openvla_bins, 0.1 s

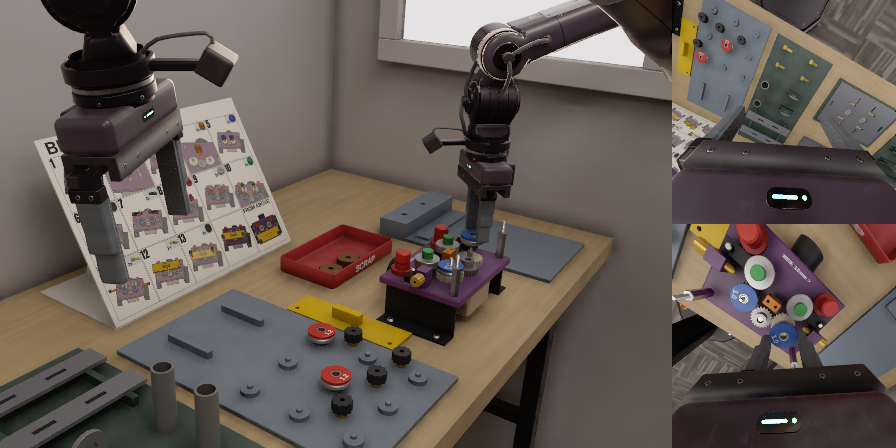R 228 8 1116, -3 92 38, -16 -38 91, 38. L -163 7 597, 8 88 46, -23 46 -86, 110. Base. Camera 541, 3 -93 -38

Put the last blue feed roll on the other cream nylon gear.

129 128 128 127 128 129 82 128 128 128 128 128 128 255 128 128 128
